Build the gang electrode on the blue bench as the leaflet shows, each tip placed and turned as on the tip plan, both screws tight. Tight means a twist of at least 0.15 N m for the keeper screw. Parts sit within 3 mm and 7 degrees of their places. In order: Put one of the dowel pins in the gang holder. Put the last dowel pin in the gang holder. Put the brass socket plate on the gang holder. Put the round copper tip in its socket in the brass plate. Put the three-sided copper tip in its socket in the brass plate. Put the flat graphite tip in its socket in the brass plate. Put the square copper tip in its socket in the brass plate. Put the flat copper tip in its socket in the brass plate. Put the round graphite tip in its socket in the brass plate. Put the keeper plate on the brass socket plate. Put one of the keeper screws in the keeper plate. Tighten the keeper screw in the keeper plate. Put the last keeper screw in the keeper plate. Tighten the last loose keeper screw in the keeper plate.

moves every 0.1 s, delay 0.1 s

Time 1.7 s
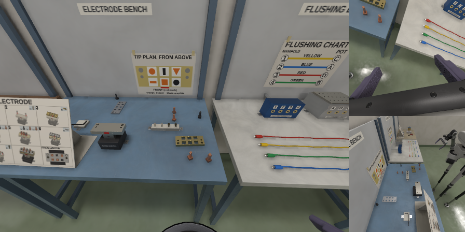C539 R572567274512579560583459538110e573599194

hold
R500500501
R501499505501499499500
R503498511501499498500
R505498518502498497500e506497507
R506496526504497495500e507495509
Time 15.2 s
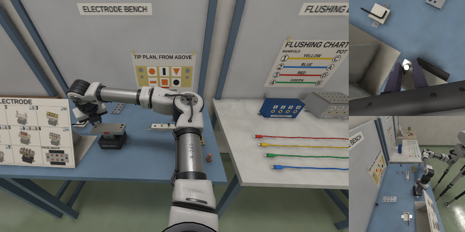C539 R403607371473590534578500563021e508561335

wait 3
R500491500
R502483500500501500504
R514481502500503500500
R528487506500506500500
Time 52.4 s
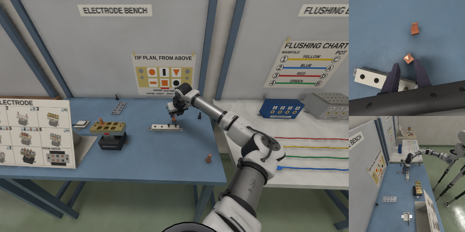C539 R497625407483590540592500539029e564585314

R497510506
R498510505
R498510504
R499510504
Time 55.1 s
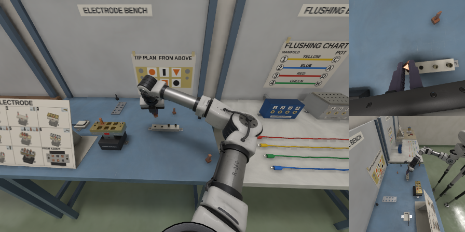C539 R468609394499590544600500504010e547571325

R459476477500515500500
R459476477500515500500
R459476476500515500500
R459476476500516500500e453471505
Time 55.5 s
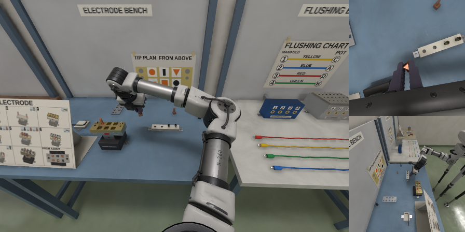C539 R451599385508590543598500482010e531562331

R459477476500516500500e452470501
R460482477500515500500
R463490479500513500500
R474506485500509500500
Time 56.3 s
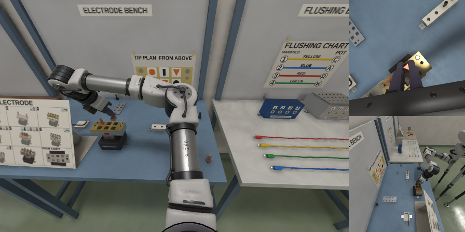C539 R426595370522590538587499452010e502554333

hold
hold
hold
R500501500
R501503500
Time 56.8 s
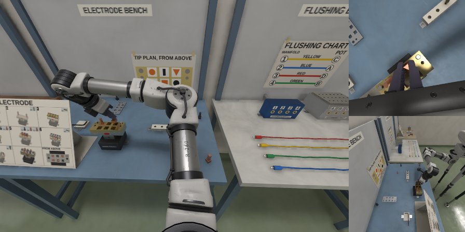C539 R426598370521590538588500452010e503555334

R501504500
R500505500
R500505500
R500505500
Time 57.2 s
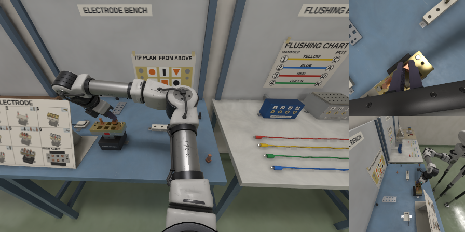C539 R427599370521590538588500452010e503556334

R500504500
R500504500
R500505500
R500505500
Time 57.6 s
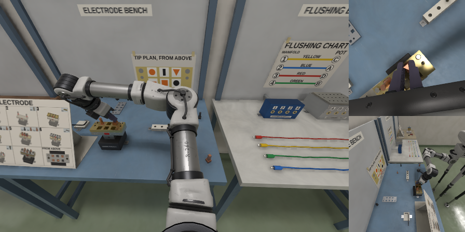C539 R426601370521590538588500452010e503556334

R500505500
R500504500
R500504500
R500504500
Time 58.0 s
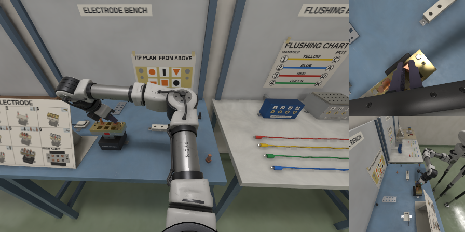C539 R427604370521590538588499452010e503558334

R500504499
hold
hold
hold
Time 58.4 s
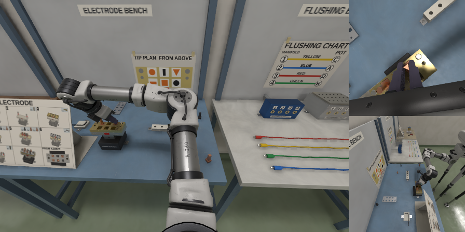C539 R427604370521590538588500452010e504558335

R500500500500500500500
hold
hold
hold
R500500500500500500514
R500500500500500500507
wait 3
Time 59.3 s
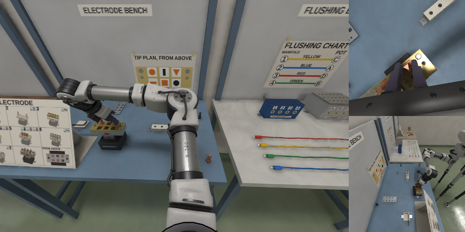C539 R427604370521590538588500452024e504558335

hold
hold
hold
hold
hold
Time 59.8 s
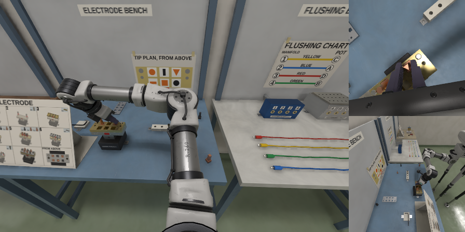C539 R427604370521590538588500452017e504558335

hold
R500499500
R500494500e500494500
R500485500e500485500
R500477500e500478500
R500473500e500475500
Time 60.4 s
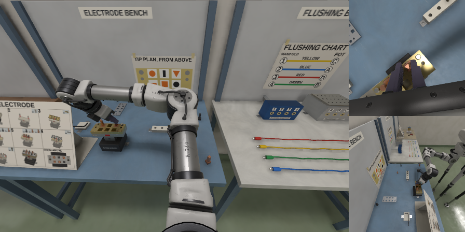C539 R427604370521590538588500452017e504559334

R500474500e500476500
R500475500e500476500
R500477500e500477500
R500481500e500479500
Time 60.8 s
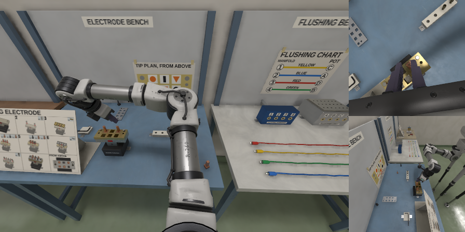C539 R427603370521590538588500452017e504557334

R500489500e500485501
R500496500
hold
hold
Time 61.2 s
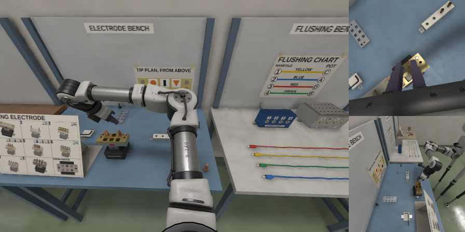C539 R427605370521590538588500452017e504558335

hold
hold
R499501509500502500505
R497504519500504500500
R496507529500505500500
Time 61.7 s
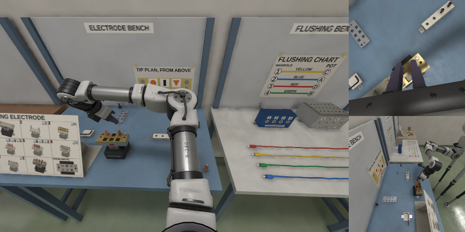C539 R426605373522590538587500450018e502559335

R494508537500506500504
R494508542501508500500
R494509542501508500503
R494508540501507500500
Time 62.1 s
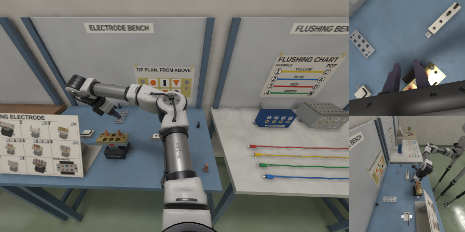C539 R424608388526590535581500442029e491562335

R495507536501506500500
R496505527501505500500
R497503517501503500500
R499501508
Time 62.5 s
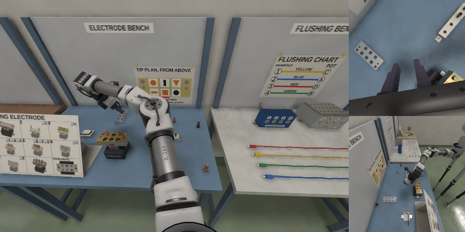C539 R422611401529590533576500435029e481565333

R500500503501500500505
hold
hold
hold
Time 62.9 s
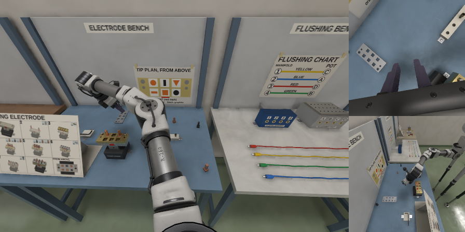C539 R422611403529590534576500435033e480565333

R500500500500500500497
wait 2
R500500500500500500507
hold
R501500499 B500501500
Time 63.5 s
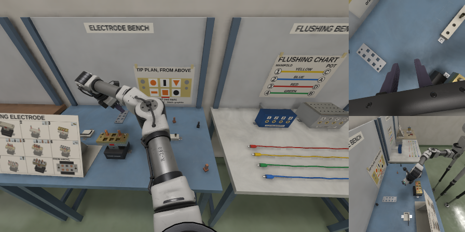C539 R422611403529590534576500435031e480565333

R502500499 B500502500
R503500499 B500503500
R503500499 B500503500
R504500499 B501504500
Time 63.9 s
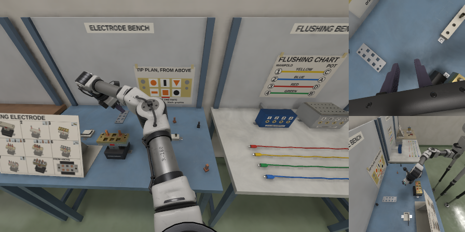C539 R423611402529590534576500434031e482565334

R504500498 B501504500
R504500498 B501505500
R505500498 B500506500
R506499498 B500506500
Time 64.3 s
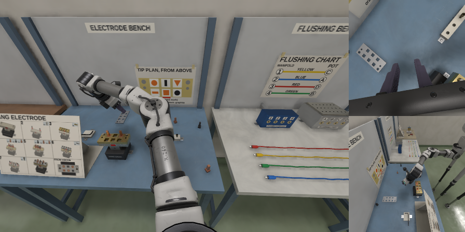C539 R424612402529590534576500435031e484565334

R506500498 B500506500
R507500497 B501507500
R508500497 B501508500
R508500497 B501509500
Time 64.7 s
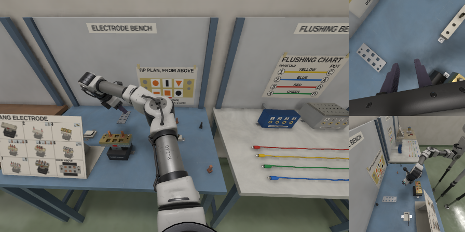C539 R427611401529590534576500435031e488564335

R508500497 B501509500
R509500497 B501510500
R509500497 B501510500
R510500497 B501510499
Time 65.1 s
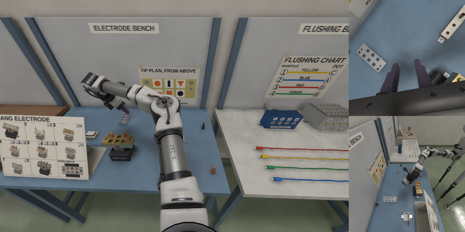C539 R430611399529590534576500435031e492564335

R510500496 B501511499
R511500495 B501512500
R511500495 B501512500
R511500496 B501512500
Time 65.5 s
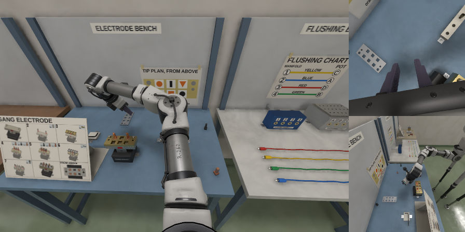C539 R435611398529590534576500435031e497563336

R513500496 B501513500
R513500495 B501514500
R512501495 B501514500
R513500495 B502514500
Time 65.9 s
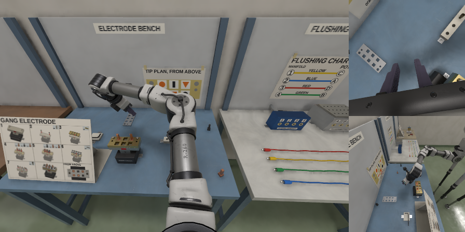C539 R440611396529589534576500435031e505562336

R514500494 B502514500
R515500495 B501515500
R514500495 B501516500
R514500494 B501516500
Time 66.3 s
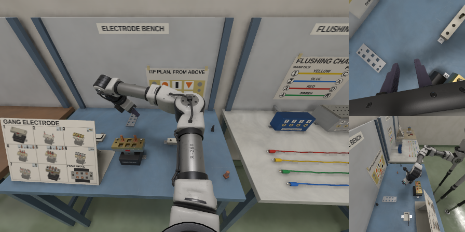C539 R446611393529590534576500435031e511562335

R515500494 B502516500
R515500494 B502516499
R515500494 B502516499
R516500494 B501517500
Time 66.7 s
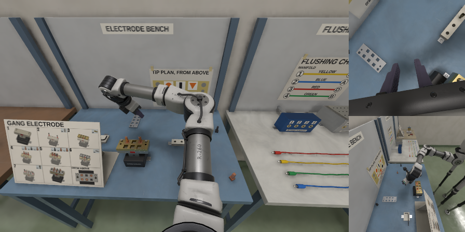C539 R452611391529589534576500435031e517561334

R516500494 B501517500
R516500494 B502517500
R516500494 B502517500
R517500494 B502518500
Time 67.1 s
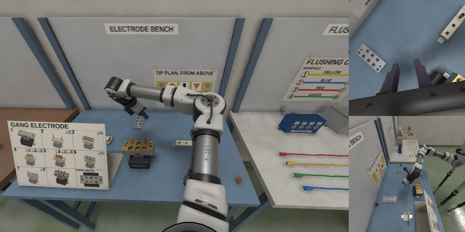C539 R460611388529589534576500435031e526560332

R517500494 B501518500
R516500493 B501518500
R516500493e516503495 B502518500
R517500493 B502518499
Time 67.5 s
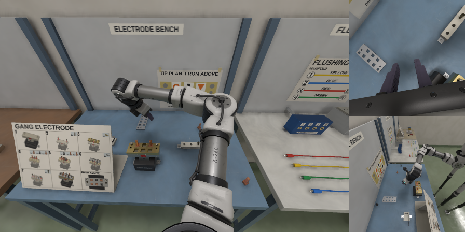C539 R467611385529589534576500435031e533560330

R518501494 B502518499
R517500494 B502518500
R516499493 B502518500
R517500494 B501518500
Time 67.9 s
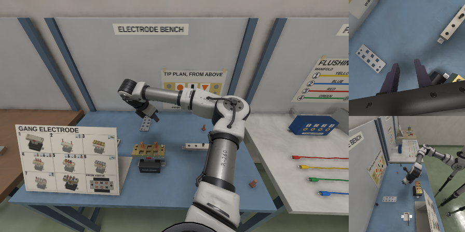C539 R474611383529589534576500435031e540560327

R517500494 B501518500
R517499493 B502518500
R517500493 B502518500
R517501494 B502518500
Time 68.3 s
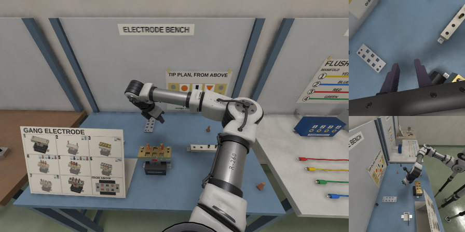C539 R481611380529589534576500435031e547560323

R516500494 B501518500
R516499493 B501518500
R517500493 B502517500
R516500494 B502517499
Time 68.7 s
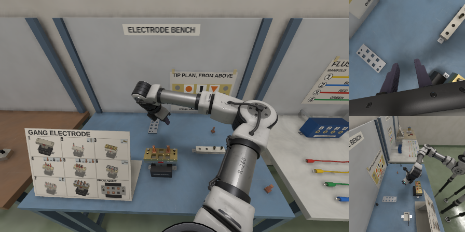C539 R487611378529589534576500435031e552560320

R516501495 B502517499
R516500494 B501517500
R515500493 B501517500
R515500494 B501516500
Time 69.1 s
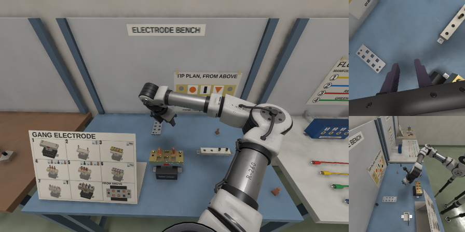C539 R495611375529589534576500434031e559560314

R515500494 B502516500
R515500494 B502516500
R515500494 B502516500
R514500495 B501515500
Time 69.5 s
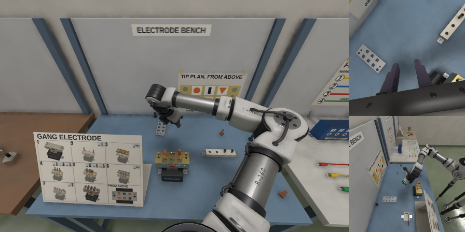C539 R501611372529589534576500435031e564560309

R514500495 B501514500
R514500495 B501514499
R513500495 B502514500
R512500495 B502514500
